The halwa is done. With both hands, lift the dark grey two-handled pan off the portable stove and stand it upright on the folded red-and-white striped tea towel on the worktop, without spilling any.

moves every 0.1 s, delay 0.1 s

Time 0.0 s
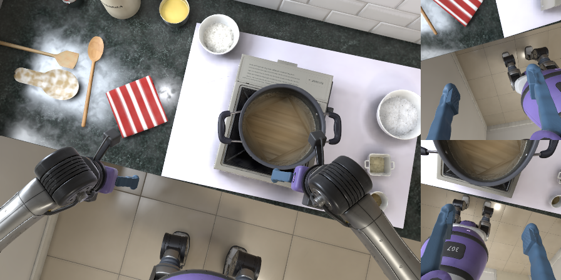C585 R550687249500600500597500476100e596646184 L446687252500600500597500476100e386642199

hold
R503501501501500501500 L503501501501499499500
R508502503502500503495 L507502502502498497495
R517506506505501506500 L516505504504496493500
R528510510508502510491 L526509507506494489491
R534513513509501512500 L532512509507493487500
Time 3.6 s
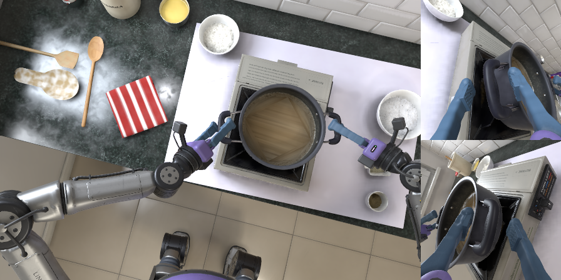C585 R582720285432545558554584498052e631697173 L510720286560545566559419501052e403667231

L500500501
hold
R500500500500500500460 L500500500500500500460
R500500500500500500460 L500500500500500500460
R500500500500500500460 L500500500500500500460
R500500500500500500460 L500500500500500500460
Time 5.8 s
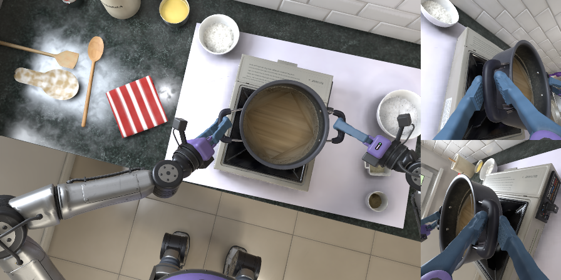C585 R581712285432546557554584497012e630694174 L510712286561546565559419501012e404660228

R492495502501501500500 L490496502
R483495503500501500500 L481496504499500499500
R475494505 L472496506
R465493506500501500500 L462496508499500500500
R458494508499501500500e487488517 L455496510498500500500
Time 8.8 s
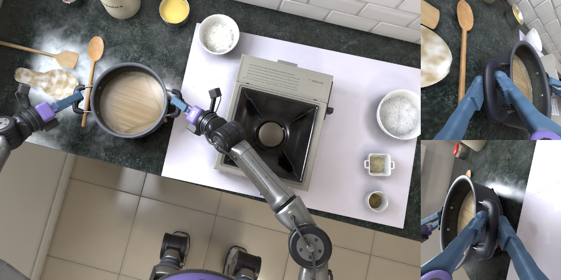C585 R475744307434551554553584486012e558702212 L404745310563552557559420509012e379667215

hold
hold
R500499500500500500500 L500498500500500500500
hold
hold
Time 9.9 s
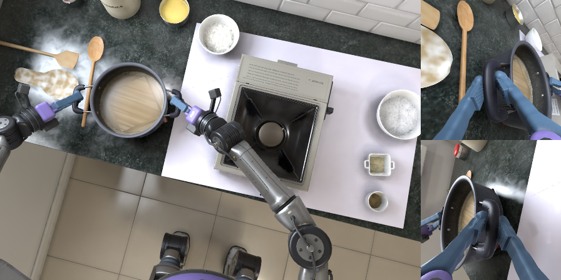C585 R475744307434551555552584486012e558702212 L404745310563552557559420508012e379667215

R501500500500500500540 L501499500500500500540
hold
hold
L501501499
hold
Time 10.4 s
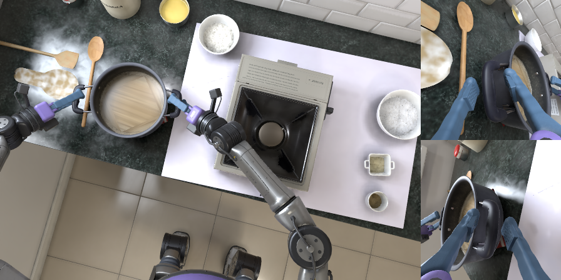C585 R475744307434551555552584486049e558703212 L404744310563552557559420508051e379667215

R499500499
R502499498 L499500498
R507498496500500499500 L496499495499500500500
R513493491 L491494490
R519485485500500499500 L484486484
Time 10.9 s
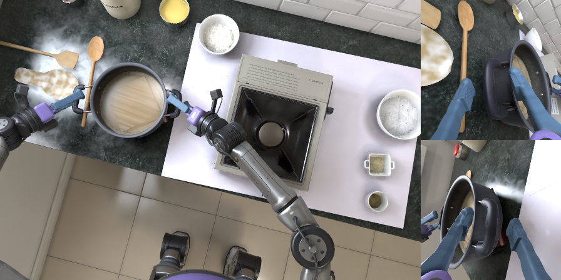C585 R477744306434551555553584486052e560701212 L403744309563553557559420509052e379667214

R522479482 L480478481500499500500
R520475482 L480475482
R517472484 L483472485
R515470487 L486470488
R511473490500499500528 L490473490500501500528
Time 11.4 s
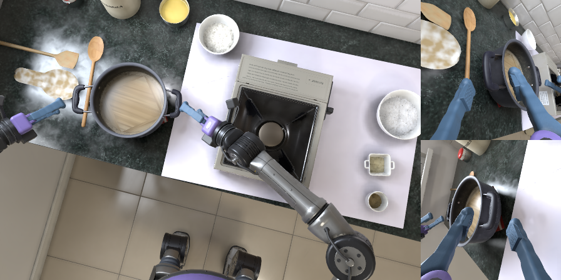C585 R487732297435552555554583486052e576685210 L393733300562553558559420509052e375658204

R506481494 L494481494
R503490498 L496490498
hold
L500499500
hold
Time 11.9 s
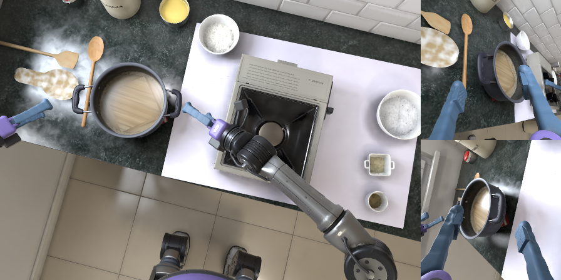C585 R491724294434552555554583486080e581678207 L390724297563553557559420509080e376653200

hold
hold
hold
hold
hold
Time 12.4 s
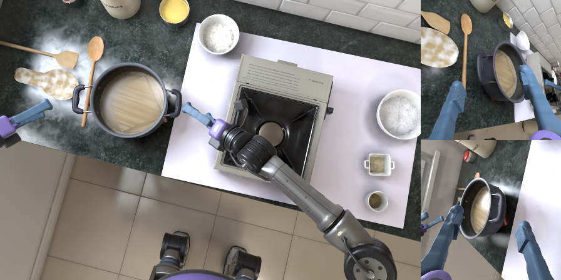C585 R491724294434552555554583486080e581679207 L390724297563553557559420509080e376653200

hold
hold
hold
hold
hold
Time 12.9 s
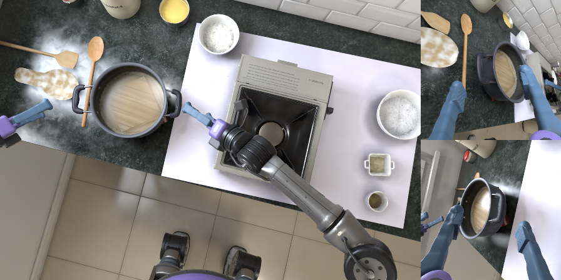C585 R491724294434552555554583486080e581679207 L390724297563553557559420509080e376653200

done
